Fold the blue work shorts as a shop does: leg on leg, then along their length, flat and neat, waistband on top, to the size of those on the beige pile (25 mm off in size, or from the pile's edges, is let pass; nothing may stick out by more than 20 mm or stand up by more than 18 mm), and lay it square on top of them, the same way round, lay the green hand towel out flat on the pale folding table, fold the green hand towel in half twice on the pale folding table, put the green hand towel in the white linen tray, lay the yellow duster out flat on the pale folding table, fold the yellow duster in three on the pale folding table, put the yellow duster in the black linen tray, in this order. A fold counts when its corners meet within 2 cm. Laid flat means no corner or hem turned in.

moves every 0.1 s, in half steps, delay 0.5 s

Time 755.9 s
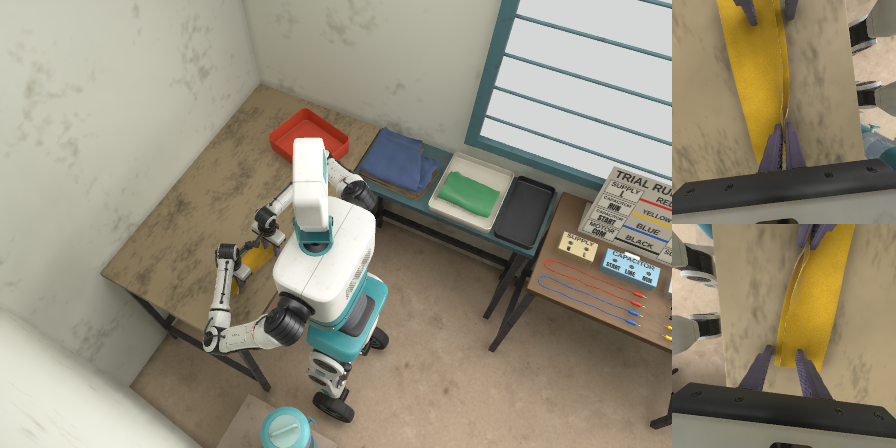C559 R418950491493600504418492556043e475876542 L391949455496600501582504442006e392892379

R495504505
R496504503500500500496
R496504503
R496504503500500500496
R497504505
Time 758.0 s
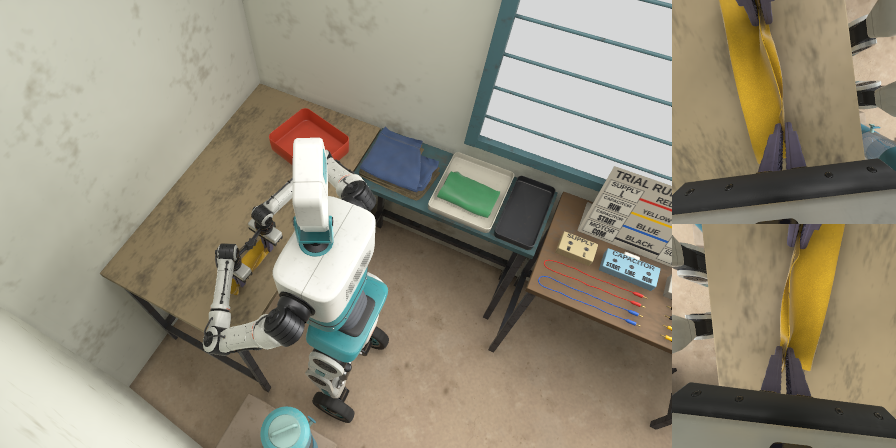C559 R415950493493600504418492556007e474876542 L391949455496600501582504442006e392892379

R498506502502500500490
hold
R500506502
hold
hold
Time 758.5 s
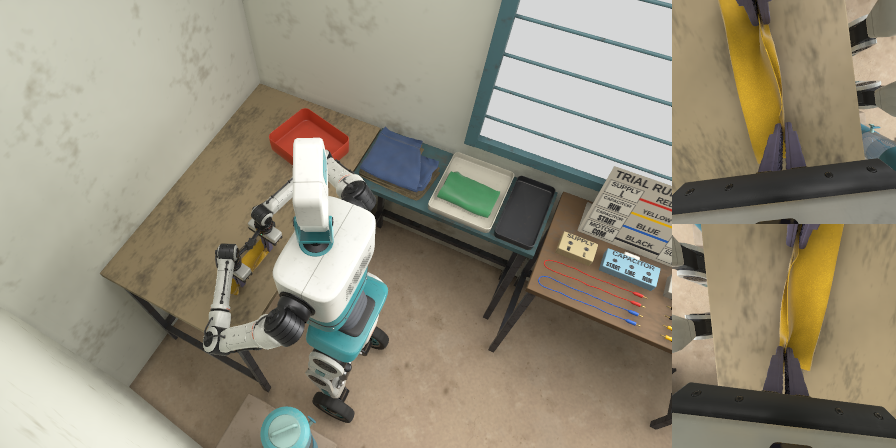C559 R415950493493600504418492556004e474876542 L391949455496600501582504442006e392892379

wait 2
R499498504500500498505 L496496501500500500497
R495492505 L494490503
R493486505 L495484505
R495482505 L495480505
R495478505e497484507 L494478503
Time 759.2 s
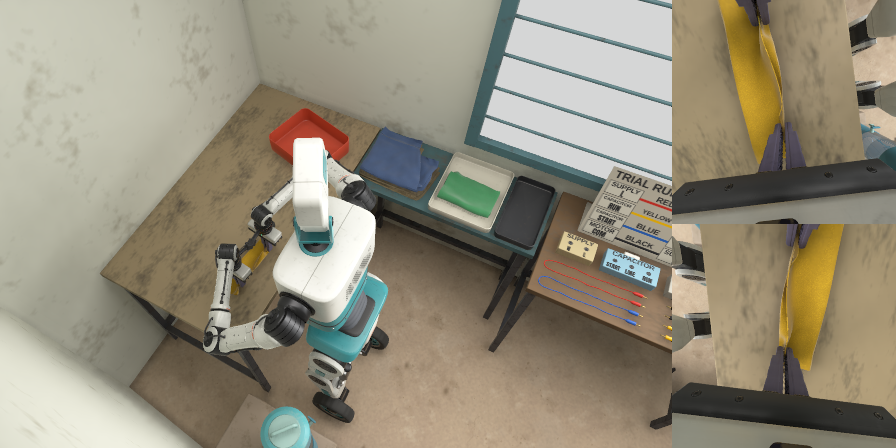C559 R414950493493600504418491556004e473876542 L391949455496600501582504442006e392892379

R495476505 L496476503
R497474505 L497474505
R496470503 L497470505500500500505
R496466503 L496468503
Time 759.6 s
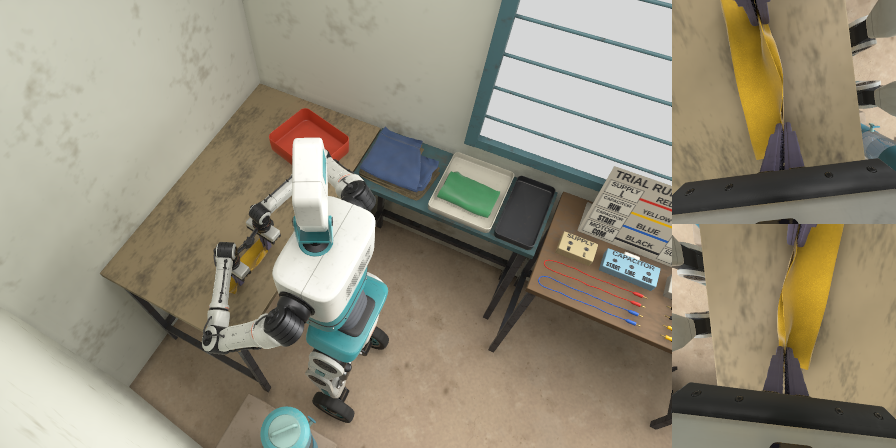C559 R413947494493600504417492556004e473874542 L390946456496600501582504442003e392891380

R496464503 L496466503
R496462503 L496462503
R496462503 L496462503
R498476500 L498478502498498500500
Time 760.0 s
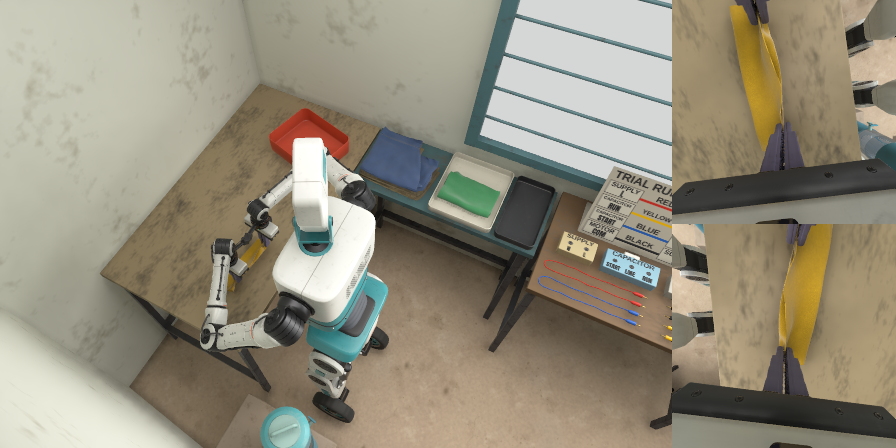C559 R412941495493600504418492556004e472871543 L389940456496600501582504442003e390889381

hold
R500500500 L500500500
hold
hold
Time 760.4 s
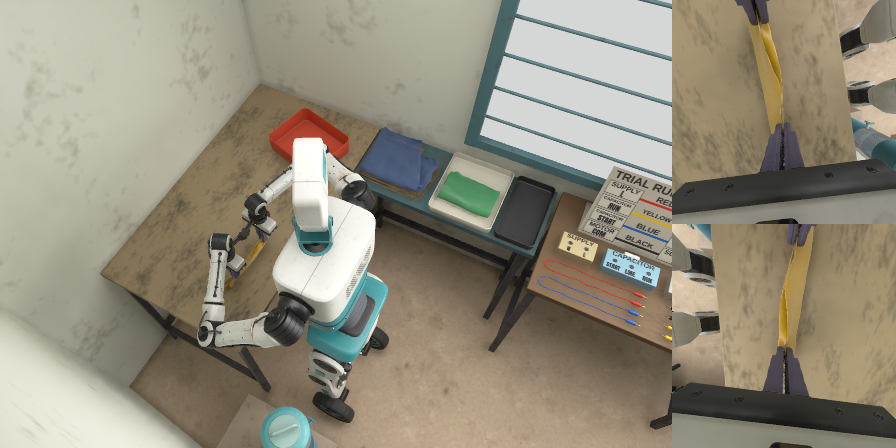C559 R412933496493600504418492556004e471868544 L388932457496600502582504442003e389887383

hold
hold
hold
hold
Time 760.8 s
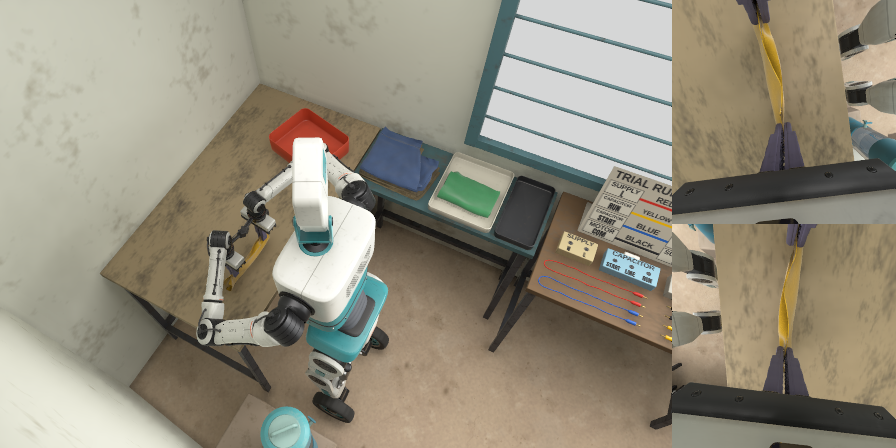C559 R411932496494600504418492556004e470867544 L388931457496600501582503443003e388886384

hold
hold
R502488498500510502500 L489488506502510500500e488482500
R501476496500518502500 L479476511502518502500e476464504
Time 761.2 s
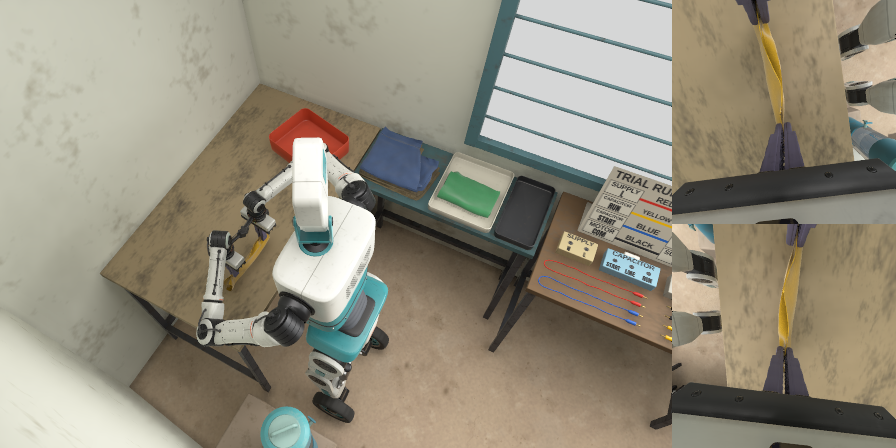C559 R411932496494600504418492556004e470867544 L388931457496600501582503443003e388886384

R501472496500522502500 L476470514500522502500e475456506
R503472495500522500500 L478470513500522502500
R503472493502520500500 L478472515502520500500e481460505
R501472494502518500500 L478472515502518502500e478456503
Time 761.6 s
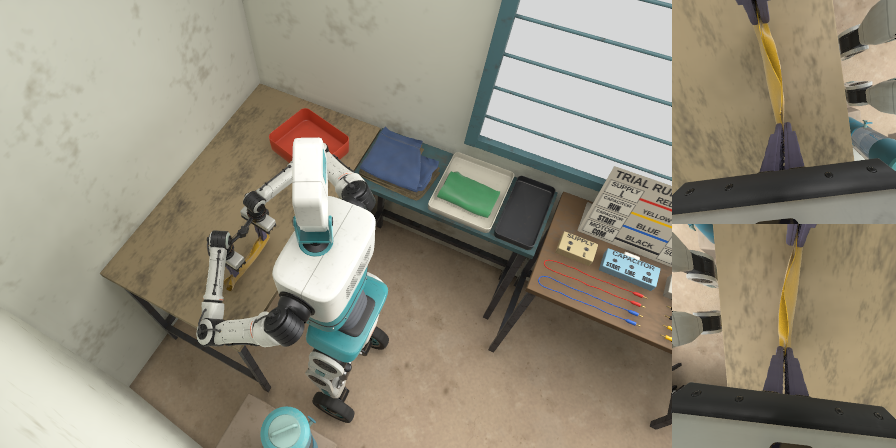C559 R412931496493600505419492558004e470867544 L387931458496600501580504441003e387885384

R501472494500518502500 L478472513502518502500
R503474493500518502500 L480474513502518500500
R503476491502520500500e487486496 L482476515502520500500
R501478490502520500500e483476496 L482480515500520502500
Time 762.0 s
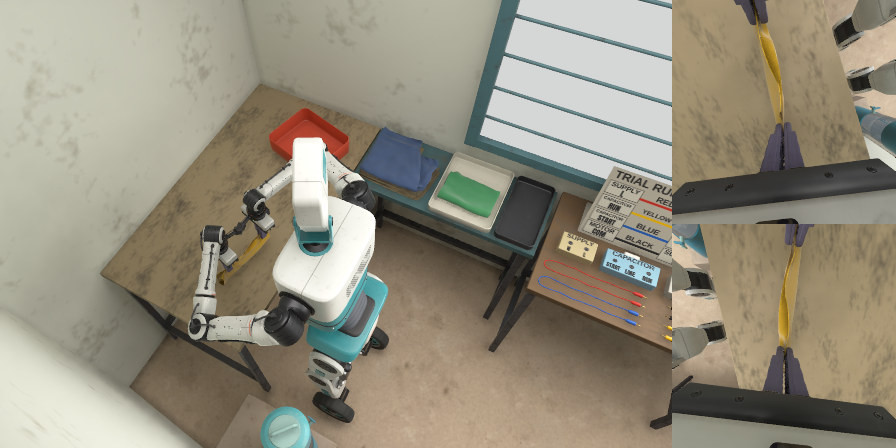C559 R412925495493600506429491570004e469866544 L382924461496600503570505429003e383876386

R499480492502518500500e486470500 L480480515500518502500
R499482492500518500500 L480482517502518502500
R497484492500518502500e488476498 L482482517502518502500
R499486492502518502500e486468498 L484486517502518502500
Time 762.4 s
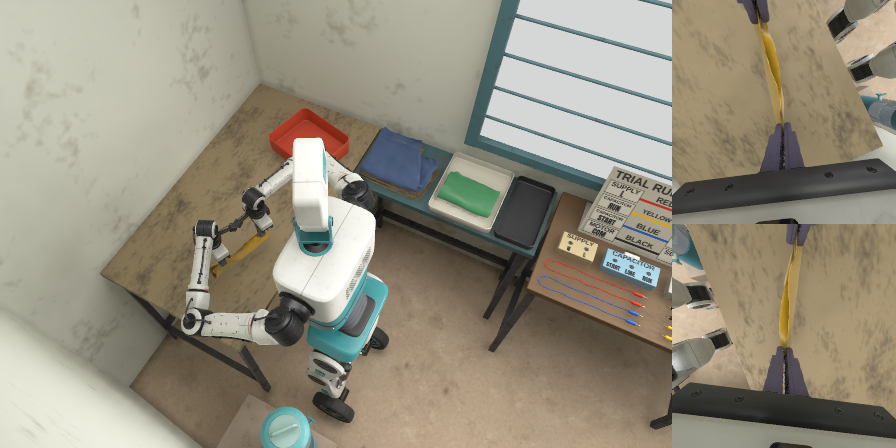C559 R413919493493599508440490580004e466864543 L378919464496600504559506420003e380870387

R499488492502520500500 L484490517502520502500
R499494490500520500500 L484494517502520502500
R497496490500518500500e487484494 L484496517500518502500
R497498492502518502500e487474494 L484498517500518502500
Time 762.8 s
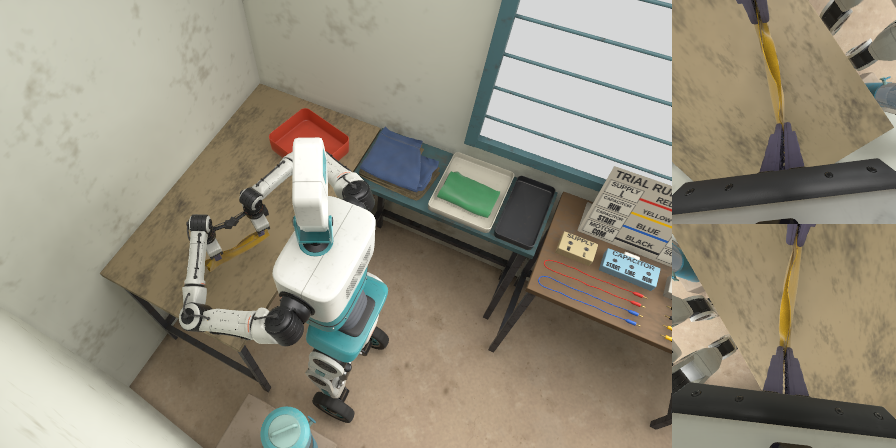C559 R412915491494599510452489587004e463858543 L374915467495600506547507412003e380866390

R495500491502518502500 L484500517502518502500
R494500489500518500500 L484500517502518502500
R497502490500520500500 L487500518502518500500
R497500490502520500500e486496488 L487500520502520500500
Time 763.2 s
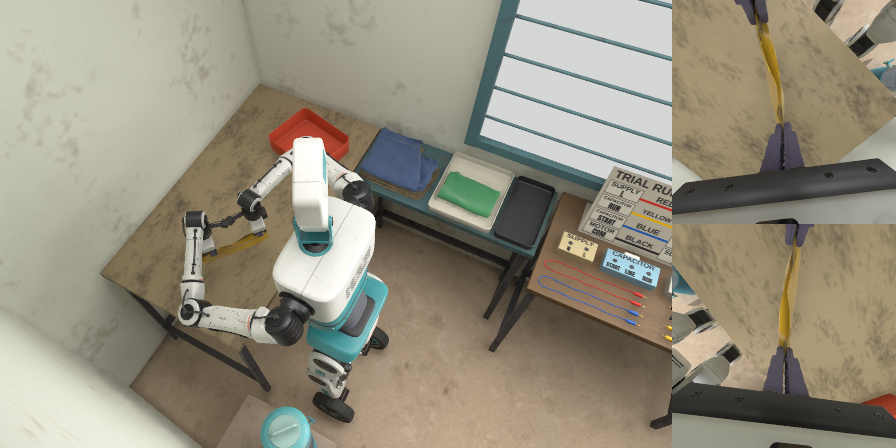C559 R412913489495599512465487593004e460854541 L370913471496600508534509406003e379864393

R494500487502520500500e482482487 L487500520502520502500
R492500487502520502500e482474487 L487498520502520502500
R492500487502520502500 L487500520502520502500
R492498489500520500500 L487500520502520502500
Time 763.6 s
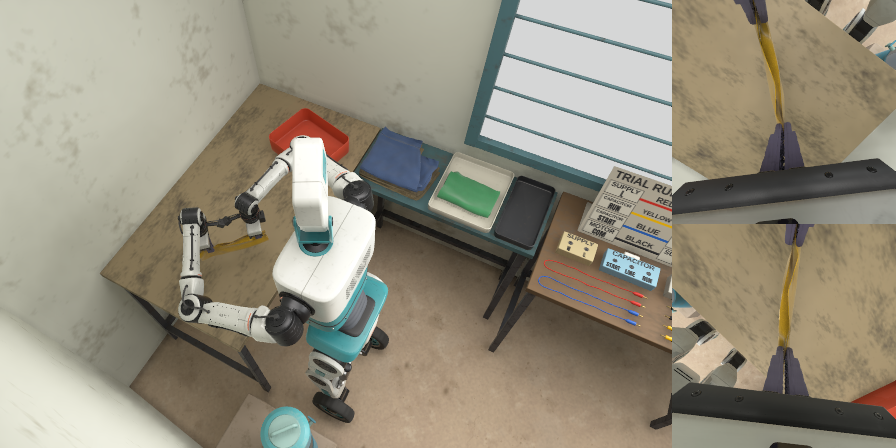C559 R411913487496599513479486597004e457853539 L367913475497600509521510403003e380862396

R492498489500518500500 L489500518502518500500
R493500491502516500500 L490498518502516500500
R493500491502514500500 L492498515502514502500
R495500493500512500500 L496500513502512502500
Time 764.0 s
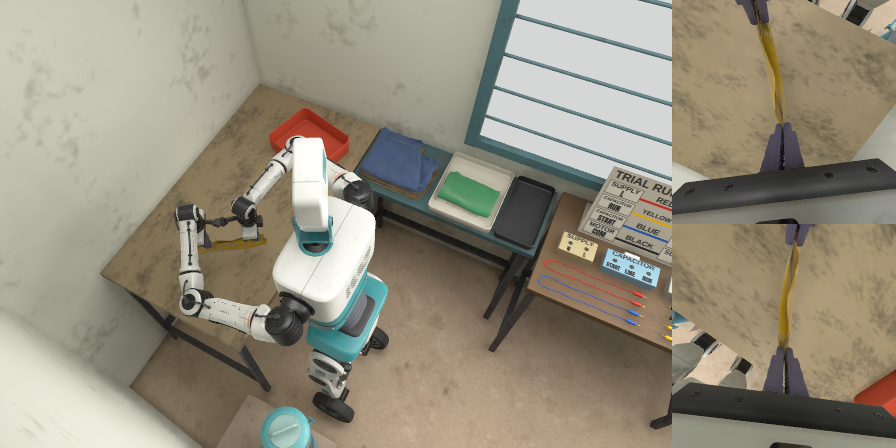C559 R409913485498599516494484599004e453849536 L364913479498599511505511401003e381861399

R497500496500508502500 L497502507500508500500
hold
hold
hold
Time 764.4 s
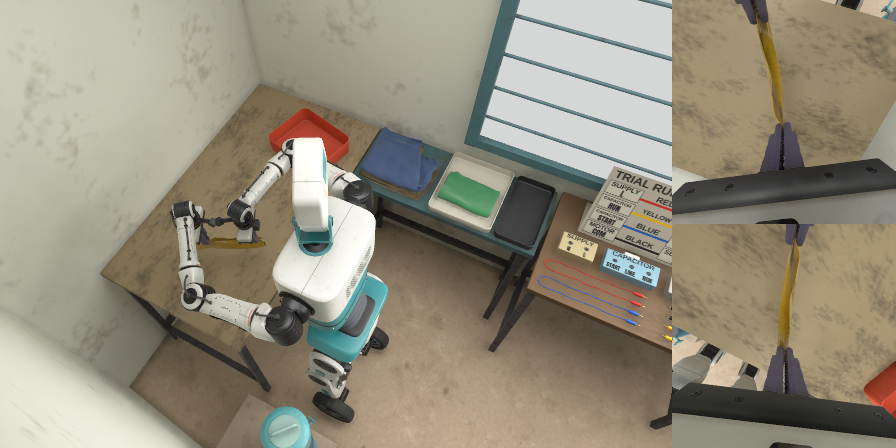C559 R408913483500599517506483598004e450849533 L362913483499599513493513401003e382859403

B499500499
B495500492
B486500477
R502494500 L502492502 B476501460
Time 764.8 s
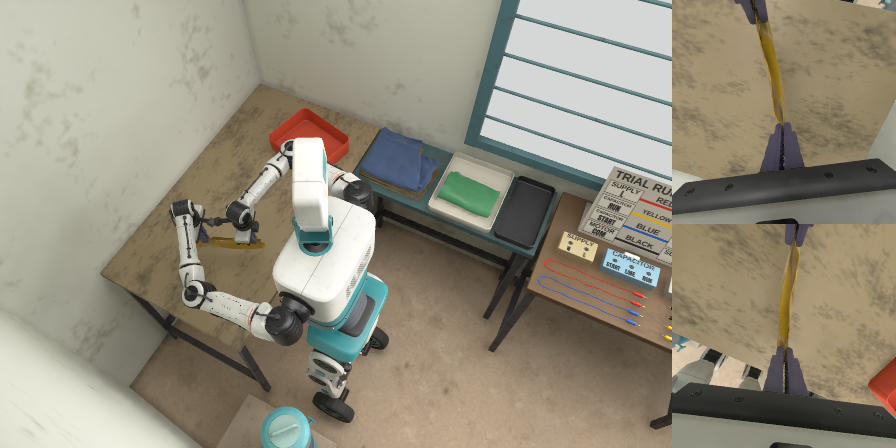C559 R407913482500599517510483598004e450850533 L362913484500599513489513401003e382859404

R504492501 B467502446
L504494501 B462502437
R502500500 B461502434
B463502437
R500500500500502498500 B467502445
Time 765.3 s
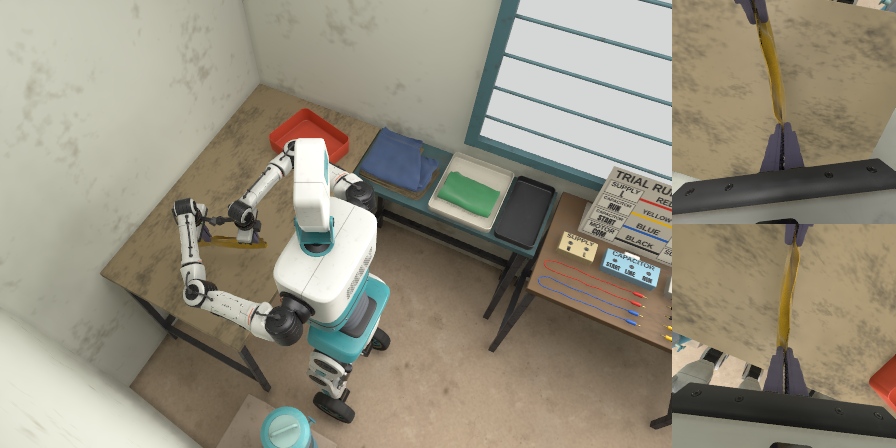C559 R413913484501599517514483598004e462850533 L368913488501599513485513402003e386858408

B474501457
R498500498 B484501472
L496502501 B494500488
R494508501 L494508499 B500500495
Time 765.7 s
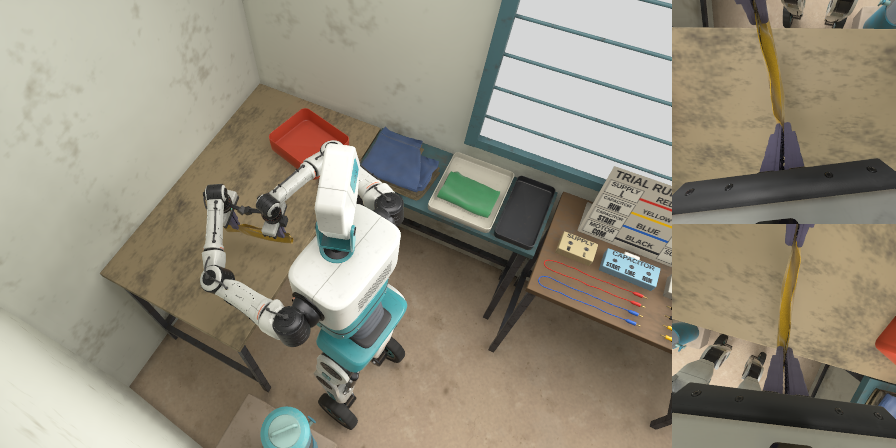C559 R441913489504599516532484593004e498849527 L397912501502599512467512407003e400858420

R496506501 B502500492
B502500485
B501500477
R502496502 L502494502 B501500471
